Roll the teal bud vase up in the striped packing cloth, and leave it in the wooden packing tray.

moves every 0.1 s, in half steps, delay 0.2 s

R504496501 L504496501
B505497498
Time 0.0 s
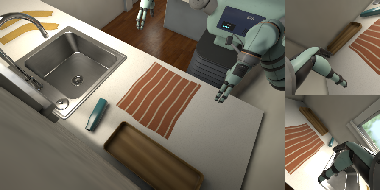C560 R506603405500600500448500414081t513490603i518589604m503590605e528565498 L575617325500600500552500586081t513510603i518411604m503410605e644621340

B516491492
B529484486
B538478482
B541476480
B537479482
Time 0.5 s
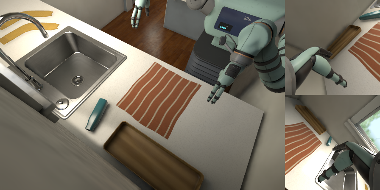C560 R495602404500600500445500416081t513490603i518589604m503590605e518565496 L561617322500600500555500584081t513510603i518411604m503410605e628622334

B527485487
B513493494
hold
R522488511
L507496504
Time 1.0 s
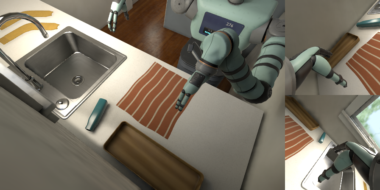C560 R479603402501600500442500418081t513490603i518589604m503590605e509565495 L542617318501600500558500581081t513510603i518411604m503410605e613621327

R488506498
hold
hold
hold
hold
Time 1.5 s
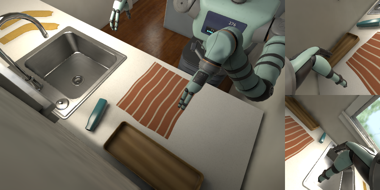C560 R479604402501600500442501419081t513490603i518589604m503590605e508565494 L542618318501600500558499581081t513510603i518411604m503410605e612621328

hold
hold
R493498502498502499500
R475494502491510495500
R451490506482522490500e477534509
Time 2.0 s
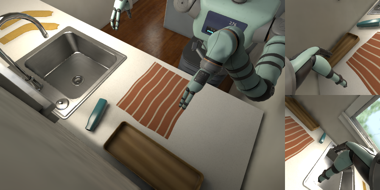C560 R479603403501600500442500419081t513490603i518589604m503590605e508566494 L543617318500600500558500581081t513510603i518411604m503410605e612621328

R427494512473534485500e463556511
R403506513468544479500e454572506
R387524505465552471500e445586491
R377552491464558465500e436600470
R381582468469560462500e434608448
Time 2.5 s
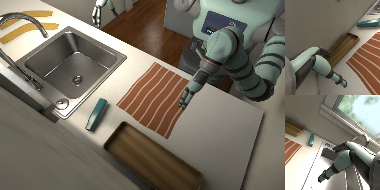C560 R457604403515595472417496444081t513490603i518589604m503590605e498581496 L543617318500600500558500581081t513510603i518411604m503410605e612621328

R396606437476558460500e436608418
R421622401484556460500e444598386
R452624369494552466500e457578358
R486612345502546478500e475554339
R513588334508540491500e496534330
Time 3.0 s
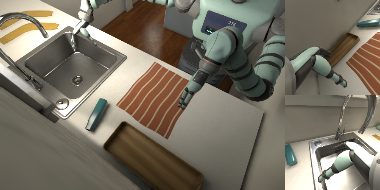C560 R432634382527579445404526491081t513489603i518589604m503590605e483607470 L543617318500600500558500581081t513510603i518411604m503410605e613621328

R533552335509536505500e515510328
R545518345509532518500e535492336
R550486362505526528500e547480352
R549464382502522533500e556474373
R546450403499518533500e557472394
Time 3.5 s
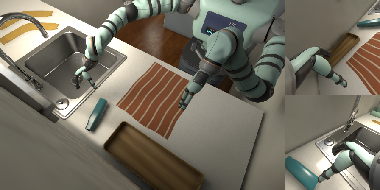C560 R439647339506584445405521522081t513489603i518589604m503590605e489609428 L543617318500600500558500581081t513510603i518411604m503410605e612621328

R539446425497512529500e554474420
R528454451496508523500
R518470476497504516500
R511486493
R504494501
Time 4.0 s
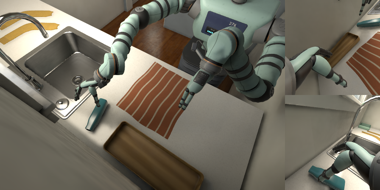C560 R446636321482581445405500532081t513489603i518589604m503590605e499603410 L543617318500600500558500581081t513510603i518411604m503410605e612621328

hold
hold
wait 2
R506496505
R508494506
hold
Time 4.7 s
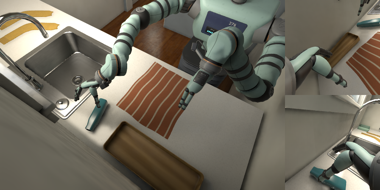C560 R447636321481581444405500532081t513489603i518589604m503590605e499603410 L543617318500600500558500581081t513510603i518411604m503410605e612621328

hold
R502514504t500501500i500499500m500499500
R503536505t500506501i500494501m500493500
R505554504t500511501i500489501m500488500
R503566505t500515501i500486501m500488500
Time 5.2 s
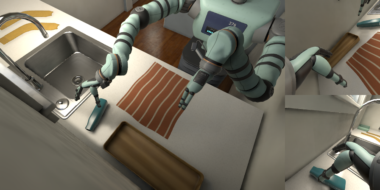C560 R447638321481581444405500532081t513490603i518588605m503589605e499605411 L543617318500600500558500581081t513510603i518411604m503410605e612621328

R505574507t500513500i500488500m500488500
R505576507t500512500i500489500m500488500
R503568505500498500500t500512500i500489500m500488500e510532491
R503558505t500513500i500488500m500488500
R505544504t500504500i500498500m500499500
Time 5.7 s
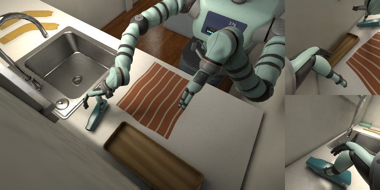C560 R447658322481581444405500532049t513509605i518570606m503570605e499614411 L543617318500600500558500581081t513510603i518411604m503410605e612621328

R505532504t500507499i500498499m500500499
R502522501t498509498m500500499
Rt499510498i500494499m500496499
R503500503t499510499i500493500
Rt499511498i499492499
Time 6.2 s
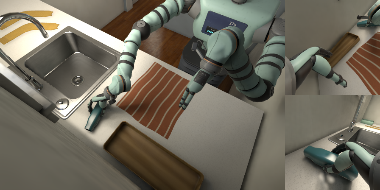C560 R447667322482581444405500531039t514514604i518565605m503566605e501618410 L543617318500600500558500581081t513510603i518411604m503410605e612621328

Rt499512499i499491499m500496500
Rt499513498
Rt500515497i500491498m500495499
Rt500516497i500490498
hold
R503496503t500518496i499488498m500494499
R503478503
R503456503t500520496i499487498
R507432504t501521495m500493498
R517422504500498500500t502522495i500485497
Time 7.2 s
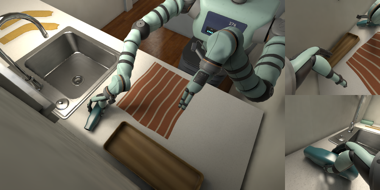C560 R447664322482581444405500531038t513515604i517565605m503565605e500616410 L543618318500600500558500581081t513510603i518411604m503410605e612621328

R534434503500488500500t502523494m500492498
R551456501500476500500t502524494i500484497e479474529
R567478501500468500500t503525493m501491498e476482535
R577490499500466500500t503526493i499483496e480492533
R582496498500464500500e484498528
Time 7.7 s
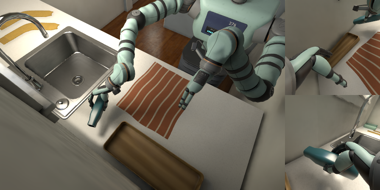C560 R458651322490581442401500516037t513515604i518564605m503565605e493609418 L543617318500600500558500581081t513510603i518411604m503410605e612621328

R583498497501464498500t503528492i499481496e489498522
R584498499501464498500t503529491i499481495m500490497e492500516
R584498499498462499500e493500512
R583498497498462499500t504531490i500480495m500489497
R583498497501462498500
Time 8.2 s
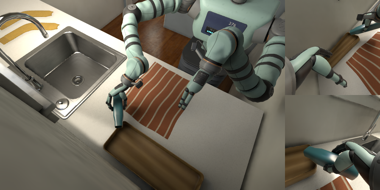C560 R480651322510581442401499483037t513515604i517564605m503565605e490608425 L543617318500600500558500581081t513510603i518411604m503410605e612621328

R583498497501464498500t504533489i500478494
R581498497500464500500
R571498496500468500500t504535487i499477493m500488496
R559496497498474499500
R544496500498480499500t504536486i499476493
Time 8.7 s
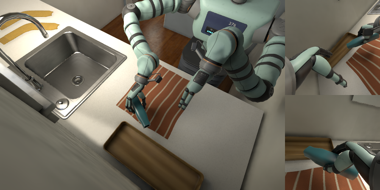C560 R501651321528581449412499452037t513515605i518564605m503565605e489608426 L543617318500600500558500581081t513510603i518411604m503410605e612621328

R531498500501486498500t504537485i499475492m501487496
R517498501
R507496501500498500500
hold
hold
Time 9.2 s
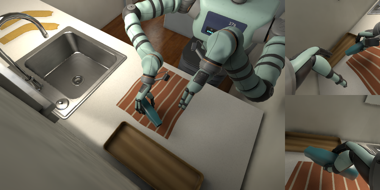C560 R508652320533581452418500443036t514516604i517564605m504565605e489609426 L543617318500600500558500581081t513510603i518411604m503410605e612621328

R503496503
hold
B498496499
B491486495
B483473491
B477464489
B474460487
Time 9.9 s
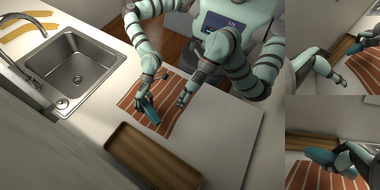C560 R505652327532582452417500444036t514516604i517564605m504565605e486609435 L540618323500600501559499581081t513510603i518411604m503410605e608621335

B476463488
B482473491
B491486495
hold
hold
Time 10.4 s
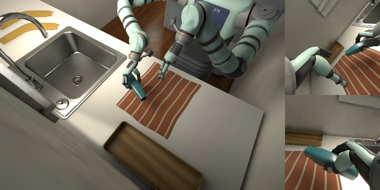C560 R492651353531580449415500447036t514516604i517564605m504565605e480609456 L527617349501600499562500578081t513510603i518411604m503410605e598622353

hold
hold
hold
hold
hold
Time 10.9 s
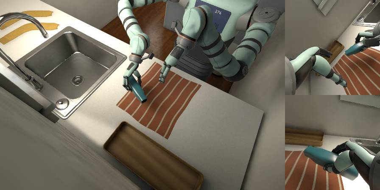C560 R493651351531581450415500447036t514516604i517564605m504565605e479609457 L527617347500600500562500578081t513510603i518411604m503410605e597621353

hold
hold
hold
Le510486490
Le526462475
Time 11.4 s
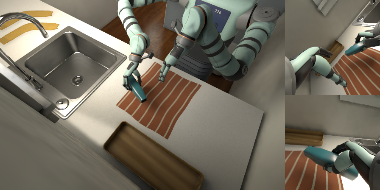C560 R493652350531581450415500447036t514516604i517564605m504565605e479609457 L527618346500600500562500578081t513510603i518411604m503410605e597621353

Rt504536486i500476493m500488497 Le533448470
Le533442472
Le531442478
hold
hold
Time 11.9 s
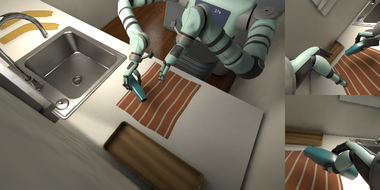C560 R493652351531581450415500447036t514516604i518564605m503565605e479609457 L528618346501600500562500578081t513510603i518411604m503410605e606607346

hold
hold
R517500500500494500500 L510508490t500499500i500501500m500501500
R534506498500486500500 L517520478t500494501i500506501m500507500
R549512494500478500500 L524530465500498500500t500489501i500511501m500512500
R560516493500474500500t504535487 L527538458t500487501i500513501m500512500
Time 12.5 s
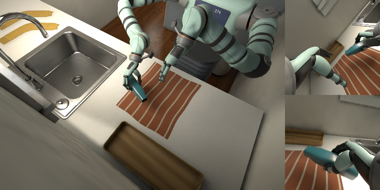C560 R495652351533581451417500445036t514516604i518564605m503565605e480610456 L528619345500600500562500578081t513510604i518412605m503411605e608609345

R568518493500472500500 L532546451500498500500t500495501i500502501m500501500
R569518492500470500500 L532550447499496502500t500483500i500510500m500504500
R555516494500472500500 L535552444t500497500i500502500m500504500
R541514496500476500500 L534554445500498500500i500500499m500505500
R530514500498484499500 L532552447t500500499i500499500m500502500
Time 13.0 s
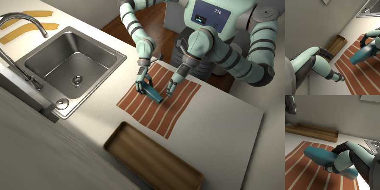C560 R512658349544581461434500425036t514515604i518564605m503565605e482613452 L536632332500600500560500580056t513493605i518426606m504422605e619620341

R524514501498492499500 L530548450500496500500t500502499i500500499m500501500
R519518502500496500500e507510488 L528542456m500501500
R514522501e507512490 L525534464
R509524502e506520495 L519524472497498500500
R503524502e505518496 L512516481
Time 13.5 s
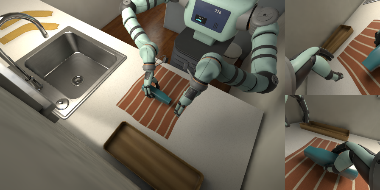C560 R519664348548581466442500418036t514515604i518564605m503565605e483617450 L544646318500600501559499581055t513494604i518426605m504426605e628628341

R499514504 L506508492
hold
hold
hold
hold
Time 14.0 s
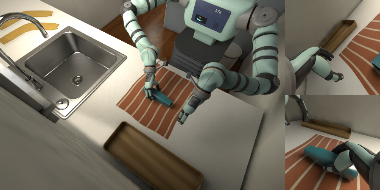C560 R520667348548581466442500418036t516515605i518564605m504564605e484619450 L546649314500600500558500582056t513495604i518426605m504426605e630630341

L500496503
L501494506
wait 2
Rt501530491i499480495m500490498 L494500501
Rt500513497i499491498m500496499 L487502500
Rt500499500i500501500m500501500 L487504500
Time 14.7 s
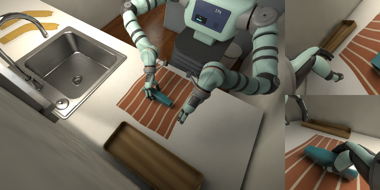C560 R520667348548581466442500418036t516515605i518564605m504564605e484619450 L546649314500600500558500582056t513495604i518426605m504426605e630630341

Rt500499500i500501500 L488504499
R502500501t500499500i500502500m500502500 L487504498
R502492501t500499500i500502500m500502500 L486506499
R499476502t500496500i500504500m500505500 L484508501
R496458502t498489499i500509500m500510500 L483508500
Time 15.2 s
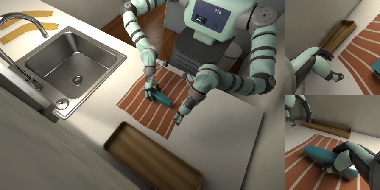C560 R520668348548581466442500418042t516512605i518567605m504567605e484619450 L542652313500600500558500582056t513495604i518426605m504426605e626630342

R490444500t498492500i500507500m500507500 L480508500
R481440496502500504500t498496500i499503500m500503500 L478508499
R469458492509500512500t498500500 L478508499
R460480490514500521500 L481510498
R452496487518500526500 L484508498
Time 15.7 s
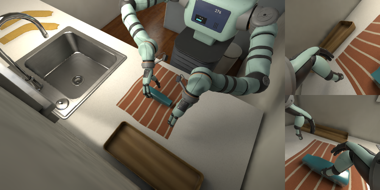C560 R515656347545584468442500419057t514504604i518574605m504574605e483609449 L536655312500600500558500582056t513495604i518426605m504426605e621631344

R448504486521500528500 L483508500
R446506485521500528500 L483508500
R445506484520500527500 L483506500
R446508485518500529500 L487506500
R448508486517502528500 L490504500
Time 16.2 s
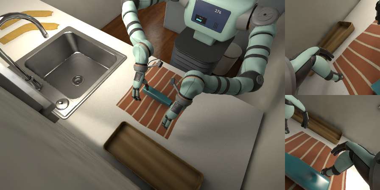C560 R499658342522596485442501418057t513505604i517573605m504574605e488604441 L531658311500600500558500582056t513495604i518426605m504426605e616631345

R457506488515502524500 L492502501
R464506491513500520500 L492502501
R472504494511500516500 L492502501
R481502496506500512500 L493500500
L496498502
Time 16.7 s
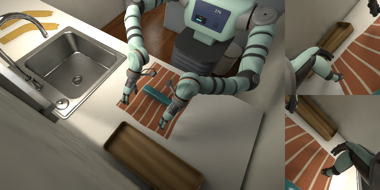C560 R487660339503600499442501418056t513505604i517573605m504574605e495604433 L528660311500600500558500582056t513495604i518426605m504426605e613631346

hold
R502496504
hold
hold
hold
R500498503 L503498502
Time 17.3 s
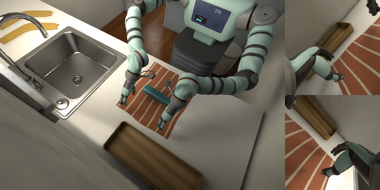C560 R486661339500600500442500418056t513505604i517573605m504574605e496604432 L527660311500600500558500582056t513495604i518426605m504426605e612631347

R498498503
L503496502
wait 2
R498510499 L497510498
R495524494 L492524491
R492530491 L490532490
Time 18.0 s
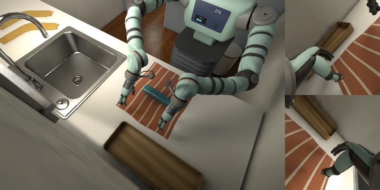C560 R485661339500600500442500418056t513505604i517573605m504574605e496606432 L527660310500600500558500582056t513495604i518426605m504426605e612631347

R493528490499500502500 L490530490
R495524494 L493526492
R498520499 L498520496
R500516503 L500518500499500502500
R502512504 L500514503
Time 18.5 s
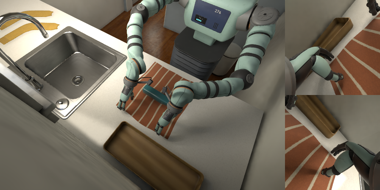C560 R483669336500600500442500418056t513505604i517573605m504574605e499611429 L524669307500600500558500582056t513495604i518426605m504426605e609633349

R502510504 L502508504
hold
Lt500501501
Lt500502501
R499508502t500504500i500497500m500497500 Lt500496501i500504500m500503500
